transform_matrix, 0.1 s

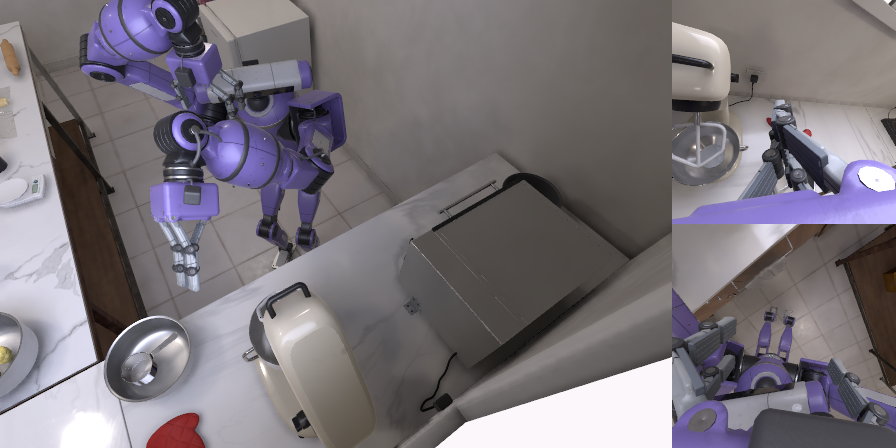R 349 -12 1396, -3 0 -100, 0 -100 0, 128. L 806 156 1419, 77 22 -60, 58 -61 53, 0. Camera 1006 457 1969, -56 -12 -82, -22 98 1
right matrix: 1.000 -0.002 -0.031 0.349 -0.002 -1.000 0.000 -0.012 -0.031 0.000 -1.000 1.396; gripper: 0.128
left matrix: 0.251 0.585 0.771 0.806 0.761 -0.612 0.216 0.156 0.598 0.532 -0.599 1.419; gripper: 0.000

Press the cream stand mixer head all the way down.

right matrix: 1.000 -0.002 -0.031 0.349 -0.002 -1.000 -0.001 -0.012 -0.031 0.001 -1.000 1.396
left matrix: 0.291 0.542 0.789 0.802 0.621 -0.734 0.275 0.198 0.728 0.410 -0.550 1.453
